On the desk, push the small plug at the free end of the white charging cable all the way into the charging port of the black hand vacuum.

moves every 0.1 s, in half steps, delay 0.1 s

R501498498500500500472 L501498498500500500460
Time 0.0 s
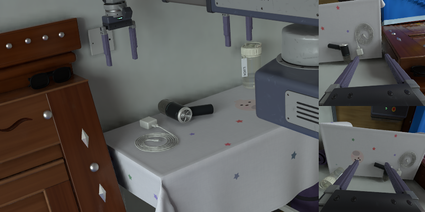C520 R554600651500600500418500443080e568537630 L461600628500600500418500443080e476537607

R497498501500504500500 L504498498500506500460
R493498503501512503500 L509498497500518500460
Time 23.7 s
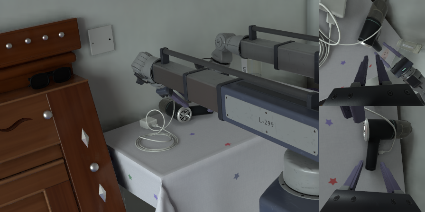C520 R525658670468594511469478592052e559599642 L509645651550572548524435572022e491599599

R501436498e507450497 L501436498e496450495
R501438498e503452499 L501440498e499452497
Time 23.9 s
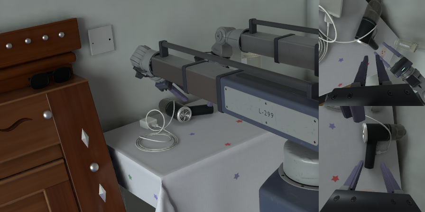C520 R525653671467594512469477592052e560594642 L509639651551571549524434571022e491594599

R501440498e500452500 L501442498e499452497
R501440498e500452500 L500442500e499452497
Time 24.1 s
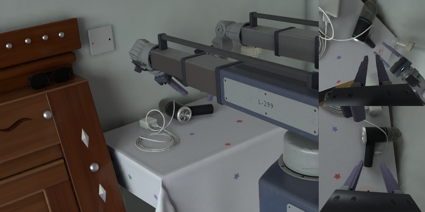C520 R525648670466593512469477592052e560589642 L509634651551571549523433571022e490589598

R501444498e496452502 L500448500e502452501
R500458500e492458504 L500462500e505458503
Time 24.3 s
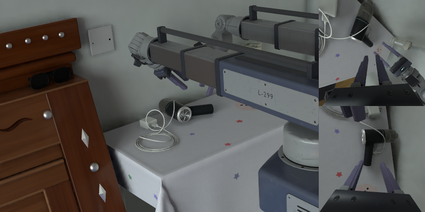C520 R525643670467593512469477592052e560584642 L509629651551571549523433571022e490584598

R500476500 L501478498
hold
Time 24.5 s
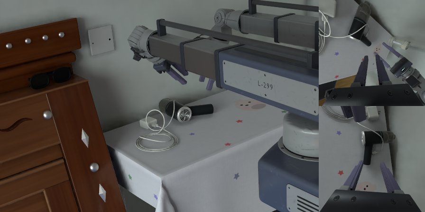C520 R525638671468594511469478592052e559579642 L509624651550572548524435572022e491579599

hold
hold
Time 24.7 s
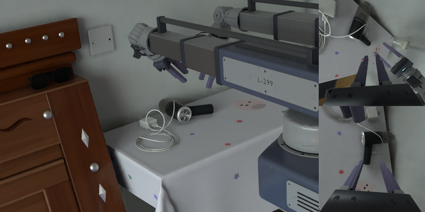C520 R525638671468594511469478592052e559579642 L509624651550572549524435572022e491579599

hold
hold
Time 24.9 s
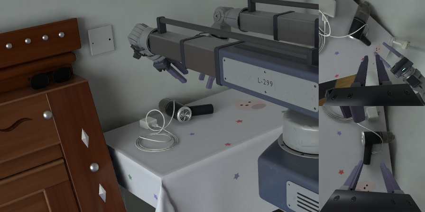C520 R525638671468594511469478592052e559579642 L509624651550572549524435572022e491579599

hold
hold
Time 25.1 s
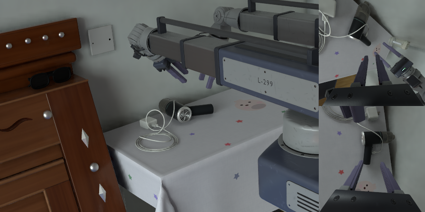C520 R525638671468594511469478592052e559579642 L509624651550572549524435572022e491579599

hold
hold
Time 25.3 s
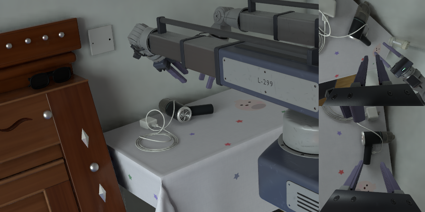C520 R525638671468594511469478592052e559579642 L509624651550572549524435572022e491579599

hold
hold
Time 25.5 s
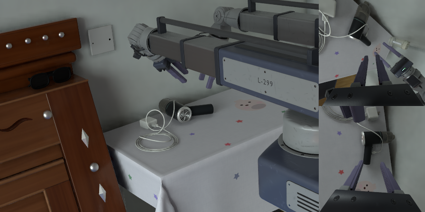C520 R525638671468594511469478592052e559579642 L509624651550572549524435572022e491579599

done
